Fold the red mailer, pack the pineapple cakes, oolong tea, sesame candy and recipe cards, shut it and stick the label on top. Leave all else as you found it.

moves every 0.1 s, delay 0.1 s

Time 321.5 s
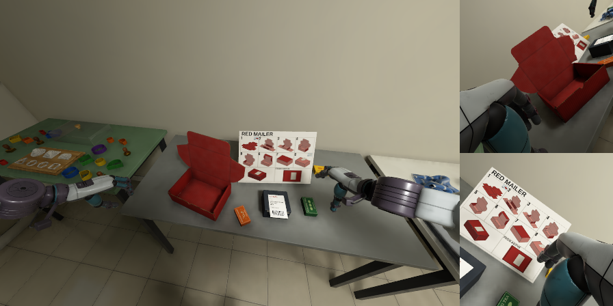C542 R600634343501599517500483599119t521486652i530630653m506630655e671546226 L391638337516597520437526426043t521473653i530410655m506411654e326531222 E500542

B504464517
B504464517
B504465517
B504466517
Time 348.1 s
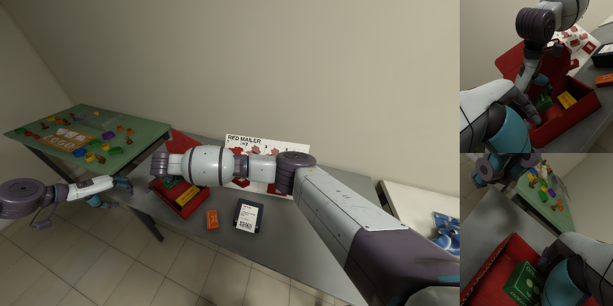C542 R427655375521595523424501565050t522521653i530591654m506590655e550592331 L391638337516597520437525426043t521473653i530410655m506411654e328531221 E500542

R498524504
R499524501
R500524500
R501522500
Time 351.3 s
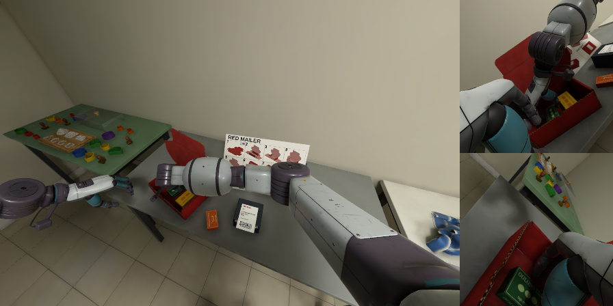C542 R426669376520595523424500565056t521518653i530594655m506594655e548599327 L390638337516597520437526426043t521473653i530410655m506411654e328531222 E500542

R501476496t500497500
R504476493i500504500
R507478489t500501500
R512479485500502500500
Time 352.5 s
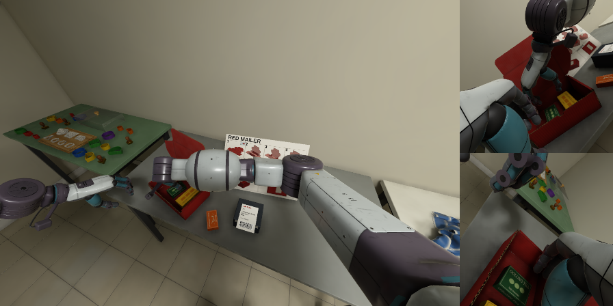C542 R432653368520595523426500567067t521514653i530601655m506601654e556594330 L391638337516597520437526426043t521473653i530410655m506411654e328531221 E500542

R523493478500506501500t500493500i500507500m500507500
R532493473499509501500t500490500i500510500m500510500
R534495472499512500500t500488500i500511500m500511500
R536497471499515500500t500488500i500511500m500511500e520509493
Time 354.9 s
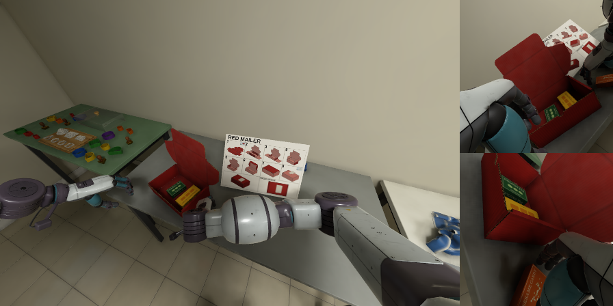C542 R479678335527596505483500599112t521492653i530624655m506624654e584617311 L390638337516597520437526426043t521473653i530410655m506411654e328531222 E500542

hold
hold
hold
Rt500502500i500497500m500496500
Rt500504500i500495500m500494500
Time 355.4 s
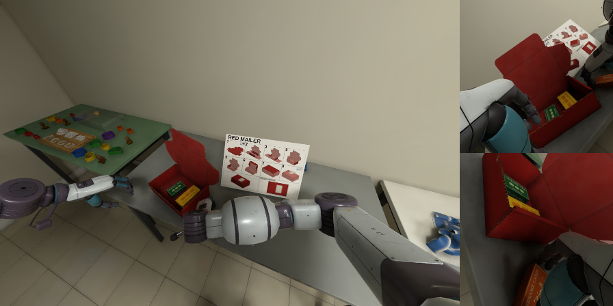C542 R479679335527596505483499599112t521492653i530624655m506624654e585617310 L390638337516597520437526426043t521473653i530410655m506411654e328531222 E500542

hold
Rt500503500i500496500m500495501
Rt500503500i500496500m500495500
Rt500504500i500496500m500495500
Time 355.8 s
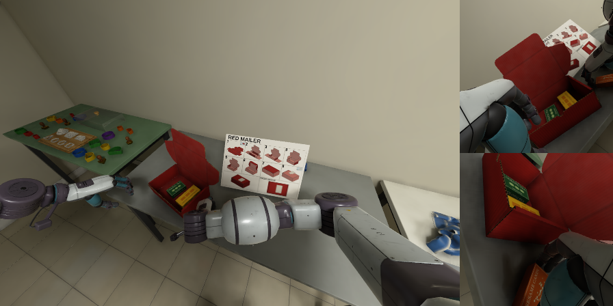C542 R479678335527596505483499599101t521496654i530617655m506617655e585617310 L391638337516597520437526426043t521473653i530410655m506411654e328531222 E500542

Ri500496500m500495500
Rt500503500i500496500m500495500
Rt500503500i500496500m500495500
Rt500503500i500496500m500495500
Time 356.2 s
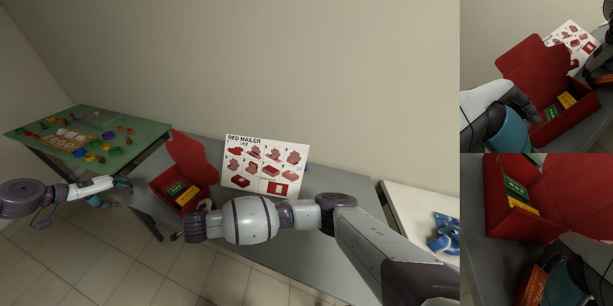C542 R479678335527596505483499599091t521501654i530613655m506611655e585617310 L391638337516597520437526426043t521473653i530410655m506411654e328531222 E500542

Rt500503500i500496500m500495500
Rt500503500i500495500m500495500
Ri500495500m500499500
Rt500498500i500495500m500501500
Ri500495500
Rt500502500i500499500m500498500
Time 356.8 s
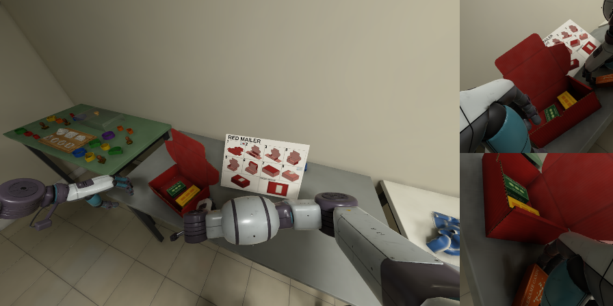C542 R479678335527596505483499599084t521502654i530606655m506607655e585617310 L391638337516597520437526426043t521473653i530410655m506411654e328531222 E500542

Rt500510500i500497500m500496499
Rt501516500i500494500m500495499
Ri500492500m500495499
Rt500515500i500490500m500494500
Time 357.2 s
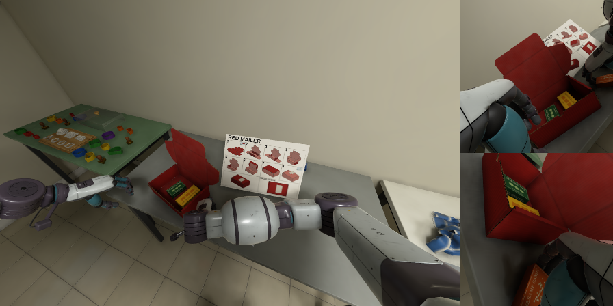C542 R479678335527596505483499599081t522505653i530605655m506606654e585617310 L391638337516597520437526426043t521473653i530410655m506411654e328531222 E500542

hold
R500500500
R500499500
R500495499
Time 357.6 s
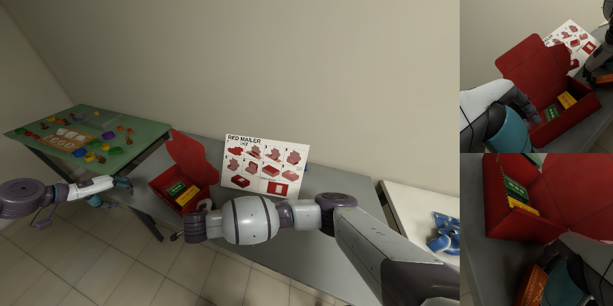C542 R479678335527596505483499599080t522505653i530605655m506606655e585617310 L391638337516597520437526426043t521473653i530410655m506411654e328531222 E500542

R499489499
R499483499
R499479499
R499476499e498491507
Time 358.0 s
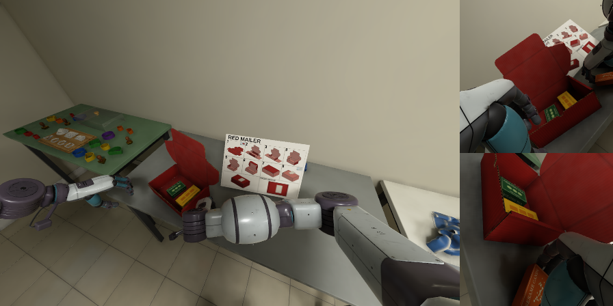C542 R479675334527596505483499599080t522505653i530605655m506605655e585617311 L391638337516597520437526426043t521473653i530410655m506411654e328531221 E500542

R499474498
R498473499
R498475498
R496475500500498499500e495490510
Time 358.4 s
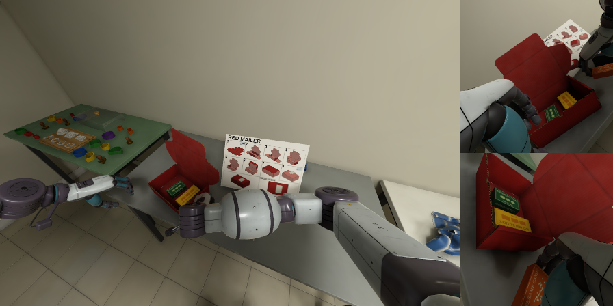C542 R478664334526596505483499599080t522505653i530605655m506605655e584614314 L391638337516597520437526426043t521473653i530410655m506411654e328531222 E500542

R493477503500496499500
R490481507500494499500
R487485510499492500500
R483488513500489500500
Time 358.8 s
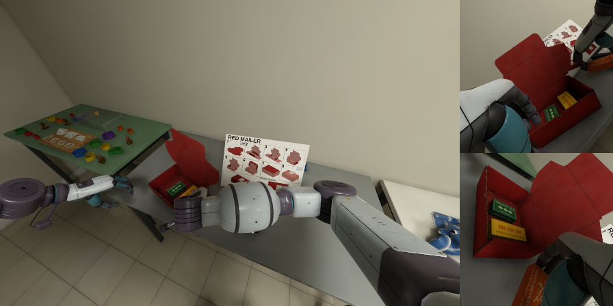C542 R476655335527596507478499598080t522505653i530605655m506605655e582609317 L390638337516597520437526426043t521473653i530410655m506411654e328531222 E500542

R479491515500487500500e495484512
R477492518500485500500
R476493520500484501500
R475494522500484501500
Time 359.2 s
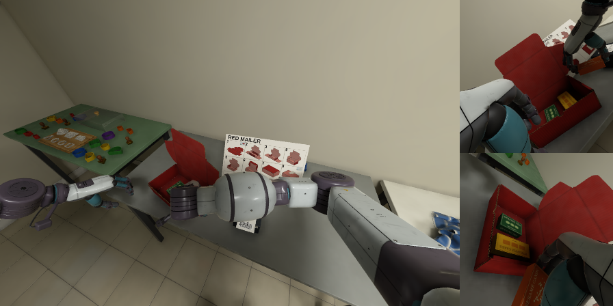C542 R468651341526596511461500592080t522505653i530605655m506605655e579603322 L390638337516597520437526426043t521473653i530410655m506411654e328531222 E500542

R475495523499485501500e494485510
R474496525500485501500
R474498527500485501500
R474500529500485501500
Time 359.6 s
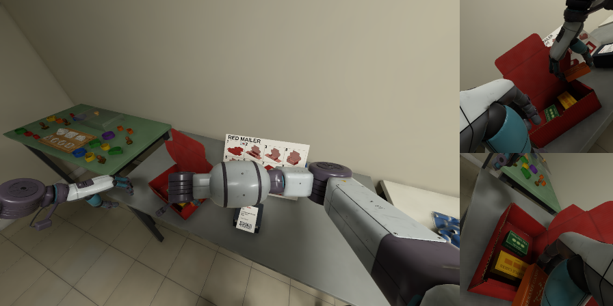C542 R457649351523596516442500581080t522505653i530605655m506605655e576597326 L390638337516597520437525426043t521473653i530410655m506411654e328531222 E500542

R475500531500486501500e491487508
R477503531500487502500
R480506530500489502500
R484510527500491501500
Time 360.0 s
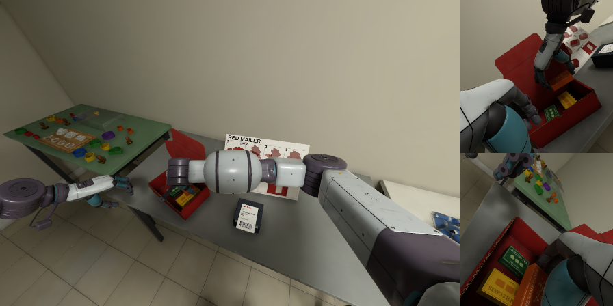C542 R447649363520596520427501568080t522505653i530605655m506605655e571592330 L391638337516597520437526426043t521473653i530410655m506411654e328531222 E500542

R488511524500493501500e492497502
R494515519500496501500
R498519514501498501500
R501522509
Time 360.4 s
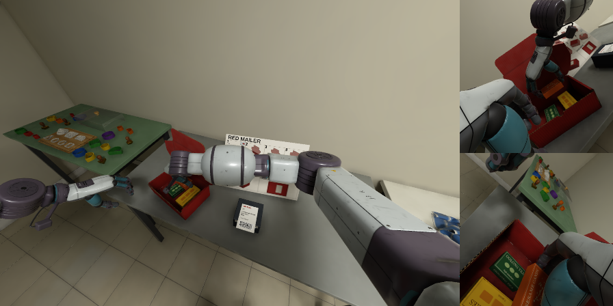C542 R441655374517596522420501560080t522505653i530605655m506605655e567592330 L391638337516597520437526426043t521473653i530410655m506411654e328531222 E500542

R502521508
R502520506e500506497
R501520503
R500517501
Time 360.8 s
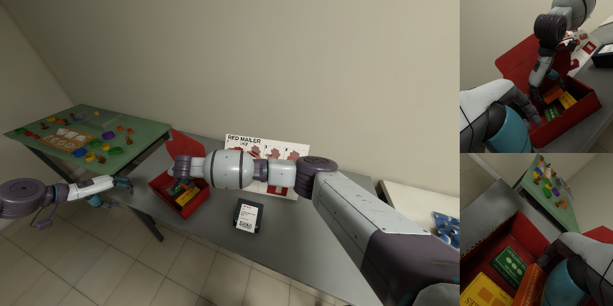C542 R442664377517596522420500560080t522505653i530605655m506605655e566595329 L390638337516597520437525426043t521473653i530410655m506411654e328531222 E500542

R501516500
R501512501
hold
R500502500
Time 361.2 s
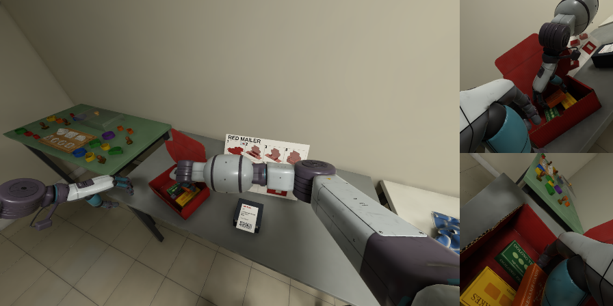C542 R442669377517596523420500560080t522505653i530605655m506605655e566598327 L390638337516597520437526426043t521473653i530410655m506411654e328531222 E500542

hold
hold
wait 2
R500501500
R500504500
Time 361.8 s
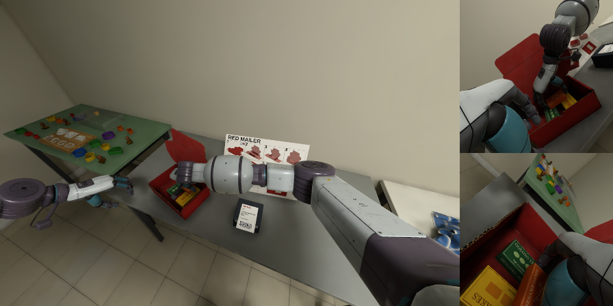C542 R442670377517596523420500560080t522505653i530605655m506605655e566598327 L391638337516597520437526426043t521473653i530410655m506411654e328531222 E500542

R500505499
R500504500
R500500500
hold
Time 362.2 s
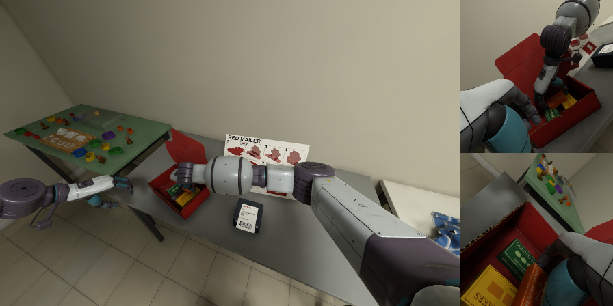C542 R442671377516596523420499560080t522505653i529605655m506605655e566599327 L390638337516597520437526426043t521473653i530410655m506411654e328531222 E500542

hold
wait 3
R500499500t500511500i500493499m500495499
R500498500t500504500i500498500m500498500
R499495499t500499500i500501500m500501500
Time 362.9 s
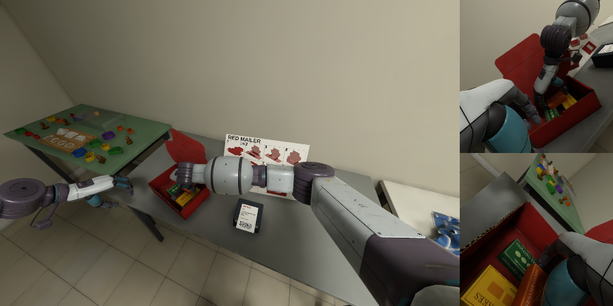C542 R442671377516596523420500560081t521504653i530605654m506605655e566599327 L391638337516597520437526426043t521473653i530410655m506411654e328531222 E500542

R499492499
R498488497i500501500m500501500
R498484496t500499500i500501500m500501500
R498480495t500498500i500503500m500503500
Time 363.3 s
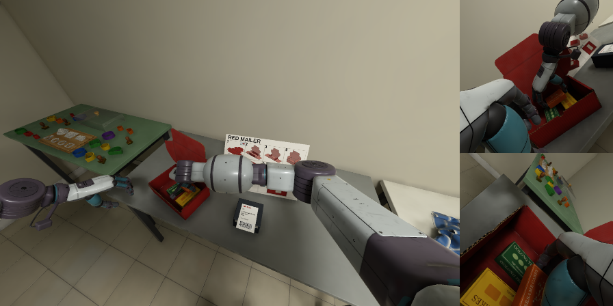C542 R441666376516596523420499560084t522502653i530607655m506607655e566597328 L390638337516597520437526426043t521473653i530410655m506411654e328531222 E500542

R499478495t500494500i500509500m500509500
R499478492t500491500i500512500m500512500e503489505
R501479489t500490500i500512500m500513500
R505481484t500490499i500508501m500512500
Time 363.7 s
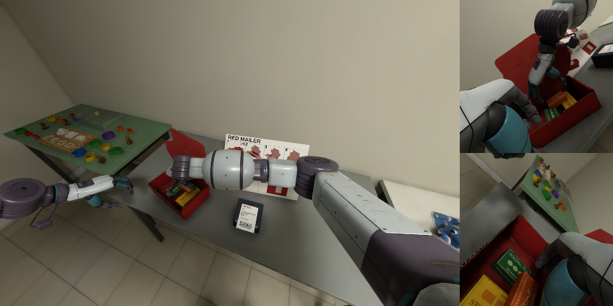C542 R441657373516596523420499560106t521493653i530619655m506619655e567593329 L391638337517597520437526426043t521473653i530410655m506411654e328531222 E500542

R510484480499500500500t500493499i500508500m500511500
R515486477i500507499
R518488475i500505498e520496498
R522491473
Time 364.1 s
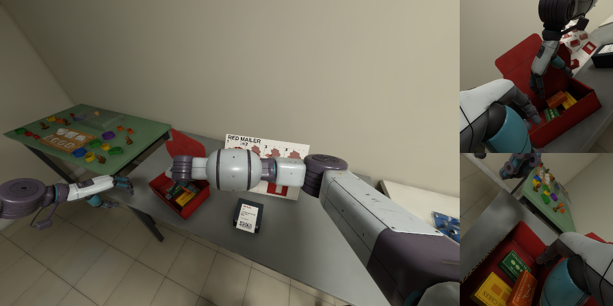C542 R447651364516596523420499560119t521487652i530628654m506629655e574593329 L391638337517597520437526426043t521473653i530410655m506411654e328531222 E500542

R525492473
R530495472i500501500
R534496470498500500500e535499491
R540498469
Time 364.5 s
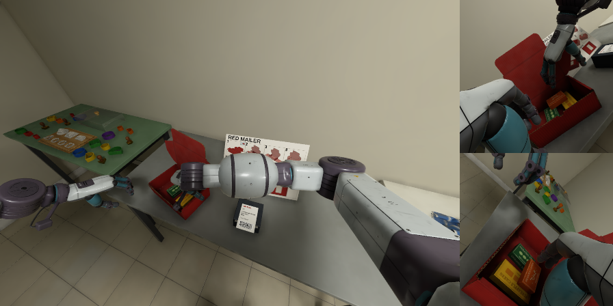C542 R456648354516596523420499560119t521486652i530630653m506630655e583593327 L391638337517597520438526426043t521473653i530410655m506411654e328532222 E500542

R543498469498500500500
R545499470498500500500e544498482
R546499473498501500500
R547499476498501500500e546493478
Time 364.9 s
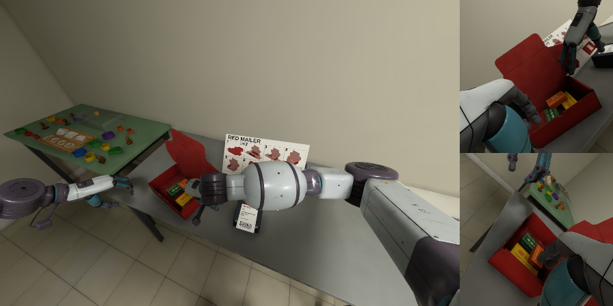C542 R476647339514597521420499560119t521486652i530630653m506630655e605592318 L391638337517597520438526426043t521473653i530410655m506411654e328531222 E500542

R548499478
R550499482498501500500
R551499486e550485469
R553499491499501500500
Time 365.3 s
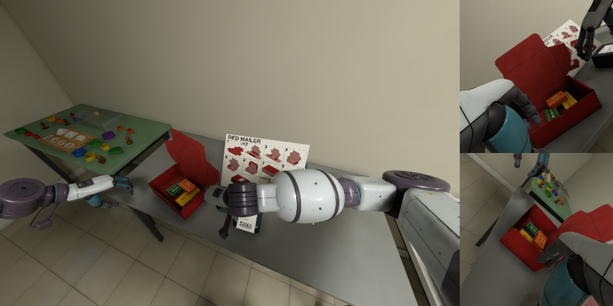C542 R494647332514597519420500561119t521486652i530630653m506630655e620590309 L391638337517597520438526426043t521473653i530410655m506411654e328531222 E500542

R554499494499502500500
R555502494e548478458
R555501495499502500500
R555502495
